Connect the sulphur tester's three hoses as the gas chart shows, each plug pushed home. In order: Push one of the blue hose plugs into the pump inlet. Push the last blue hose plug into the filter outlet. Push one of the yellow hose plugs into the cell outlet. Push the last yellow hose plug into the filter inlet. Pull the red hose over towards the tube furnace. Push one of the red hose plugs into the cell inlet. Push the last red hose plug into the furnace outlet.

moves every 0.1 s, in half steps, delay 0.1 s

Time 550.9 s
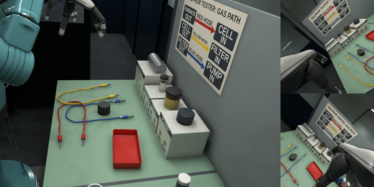C531 R464556433500600500595500531096t515488623i521606624m504606625e435559374 L421571521500600500405500468096t515512623i521394624m504394625e381556576

hold
B503497499
B510490497
B520480494
B529470490
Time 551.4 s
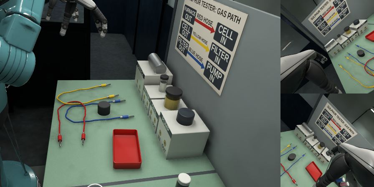C531 R468556430500600499595500530096t515488623i521606624m504606625e440559371 L426571518500600500405500469096t515512623i521394624m504394625e387556573

B535463488
B540459487
B542457486
B541457486
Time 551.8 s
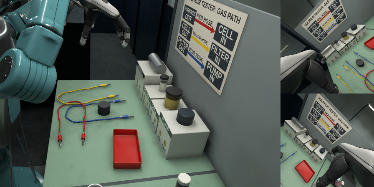C531 R489556413500600500596500527096t515488623i521606624m504606625e457559355 L450571503500600500404500473096t515512623i521394624m504394625e413556560

B538460487
B533466489
B526474491
B517483494
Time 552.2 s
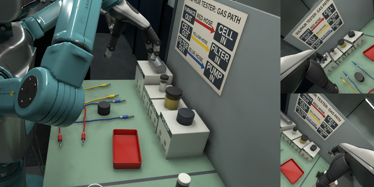C531 R507556397500600500597500523096t515488623i521606624m504606625e472559341 L471571488500600500403500476096t515512623i521394624m504394625e435556547

B507493498
hold
hold
hold
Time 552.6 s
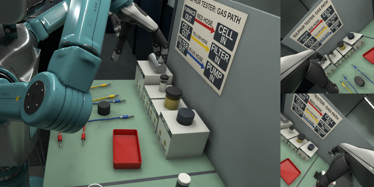C531 R508556396500600500597500523096t515488623i521606624m504606625e474559339 L473571487500600500403500477096t515512623i521394624m504394625e437556545

hold
hold
hold
R497506511499492498500t500502501i500498501m500498500e496496498 L500508504502506499500t500498501i500502501m500502500
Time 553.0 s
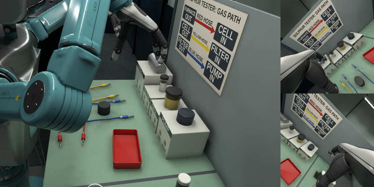C531 R508556395500600500597500523096t515488623i521606624m504606625e474559339 L473571487500600500403500477096t515512623i521394624m504394625e437556545

R495512522496484498500t500507501i500493501m500492500e492494495 L501516506502512499500t500493501i500507501m500508500e487508517
R493516530495478496500t500511501i500489501m500488500e491492494 L502522511502514499500t500489501i500511501m500512500
R493518535495474496500t500513500i500487500m500488500e494494494 L502524511503516498500t500488500i500513500m500512500e478510525
R492522537494472494500t500512500i500489500m500488500 L503528512503520498500t500488500i500511500m500512500e474512530
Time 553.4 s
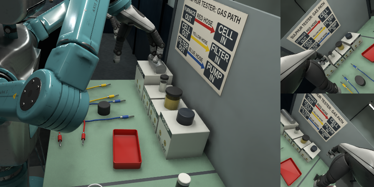C531 R507559401503600497593499537080t515499624i521593626m504595625e473558338 L473575489501600502401501486080t516501624i521407626m504405625e435558549

R492528540494470494500t500512500i500489500m500488500 L504530514503522498500t500488500i500511500m500512500e469514533
R493532546494466494500t500514500i500488500m500488500 L503532517503524498500t500486500i500512500m500512500
R492534549494466494500t500513500i500489500m500488500 L503534517503524498500t500487500i500511500m500512500
R491538550494464494500t500511500i500489500m500488500 L503536517503526498500t500489500i500511500m500512500
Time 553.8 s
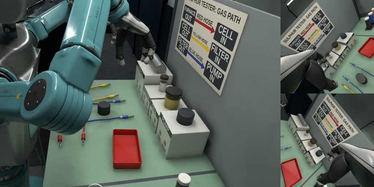C531 R505566410508599493582497558049t515515624i521579626m504579625e475560340 L474582492503600505400503503049t515485624i521421626m504421625e429563556

R489542551494464494500t500502500i500497500m500499500 L503538517505526497500t500497500i500505500m500505500
R490546553497464495500t501512498i500491498m500496499 L504538518505528497500t500498500i500504500m500504500
R491550555497464495500t500501500i500498500m500497500 L504540518505528497500t500497500
R492556556495462496500t500505499i500495499m500496499 L503542520505530497500t500495499i500505499m500503499
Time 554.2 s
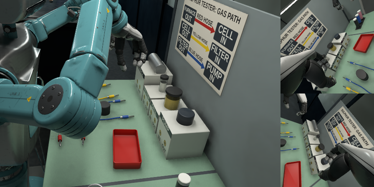C531 R503575421515599492564496577032t516525624i521570625m504573625e479565343 L475590496506600507403505523037t515480624i521428626m504428625e424571561

R492560556494462494500t501514497i500489498m500493499 L503542520505530497500t500499500i500501500m500501500
R493562558496462493500t500498500i500501500m500500501 L504542521505530497500t500499500
R495564557497464495500t499494501i500505501m500501501 L504544521505532497500
R497566556498464497500t499491502 L504546521506532499500
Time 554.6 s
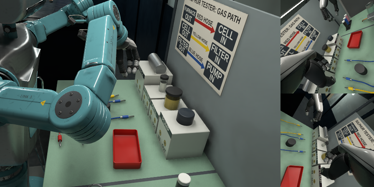C531 R502588433521598493541498591029t515526623i521569625m504570625e484572348 L476599500511599509411505545033t515478624i521429625m504429625e417579566

R496568554498466497500m500501500 L505544520504530500500
R497570556498466497500 L505542520503530498500
R497570556498468497500 L504542521505530497500
R497570556498470497500 L504542521505530497500
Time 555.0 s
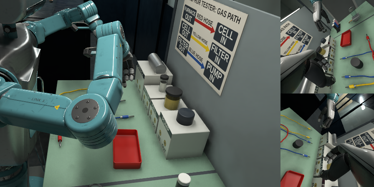C531 R502602445524597497517499599034t515522624i521571625m504571625e488580355 L477608504514598510423505563033t515477624i521429626m504429625e410586569

R497570553498470497500 L503542520505530497500
R498570550499470498500 L503540520505528497500
R497568549499472498500 L503538520505528497500
R498568546499476498500 L504538518505528497500
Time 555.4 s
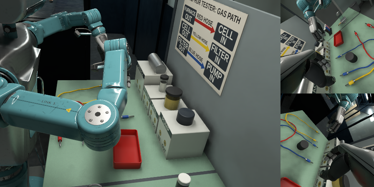C531 R501617456526597501496500600034t515522624i521571625m504571625e491589363 L478617508519598510438503578033t515477624i521429625m504429625e405589571

R498568543500478500500 L504536518505526497500
R501566539500480500500 L503534517503522498500
R501564537502480499500e502532527 L502532515503522498500
R503562536502482499500 L502530515503520498500
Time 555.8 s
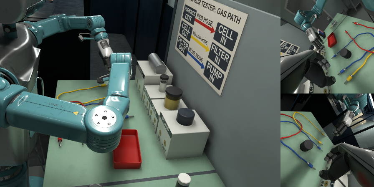C531 R501631465526596505480501598034t515522624i521571625m504571625e491597369 L478624512522597510453502588033t515477624i521429626m504429625e403592571

R504558533500486500500 L501526513503518498500
R502552527500488500500 L502522511503516498500
R503546520500490500500 L502518508503514501500
R500528512 L502512503503508501500
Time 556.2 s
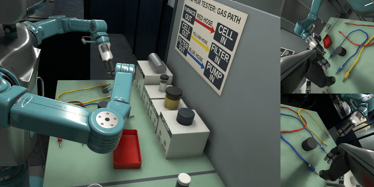C531 R501642471525597507471501596034t515522624i521571625m504571625e491602375 L479629514524597509464501593033t515477624i521429626m504429625e402594571

R500510504
R500500500502500499500 L498500501
hold
hold
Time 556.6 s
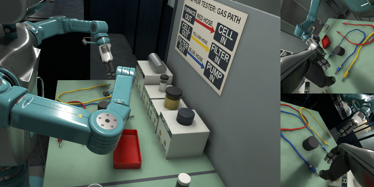C531 R501643471525596508471500596034t515522624i521571625m504571625e491603375 L479629514524597509465500594033t515477624i521429626m504429625e402594571

R500504500499500503500 L502502496498496501500
R500510500499500505500 L505506492498492501500
R502516499497500507500 L506508487498490501500
R502520499497500507500 L507510484499488503500
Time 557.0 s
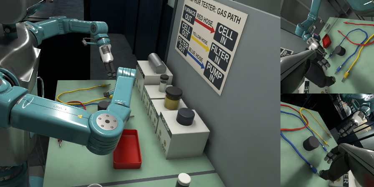C531 R501645471522597507471500596034t515522624i521571625m504571625e491604375 L480630513523597510460500592033t515477624i521429626m504429625e403594571

R499524498498502508500 L508510483498486504500
R499526498500502507500 L508512483498484504500
R499526498499500505500 L508512483498482504500
R502526499 L508512483498482504500
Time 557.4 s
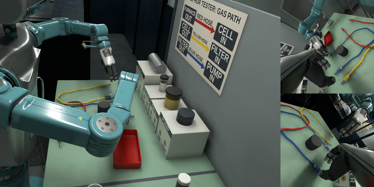C531 R501650471518598505471500596034t515522624i521571625m504571625e490607376 L481633510519598511450500587033t515477624i521429626m504429625e406595570

R500526500 L508512483498484504500
R500526500 L508512483497484502500
R500524500 L508512483498484501500
R500522500 L507510484499486503500
